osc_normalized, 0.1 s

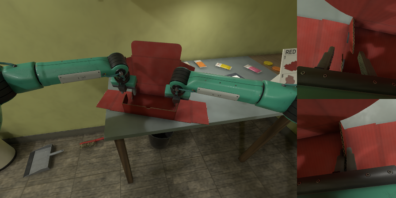R 661 -91 37, 40 -6 -91, -13 -99 1, 2. L 671 156 72, 35 -4 -93, -10 -99 0, 56. Base. Head 5 43. Camera 136 7 526, 73 6 -68, 8 -100 0

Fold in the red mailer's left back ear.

[0.000, 0.000, 0.000, 0.000, 0.000, 0.000, 0.94, 0.000, 0.000, -0.012, 0.000, 0.000, 0.000, -0.01, 0.000, 0.000, 0.000, 0.000, 0.000]
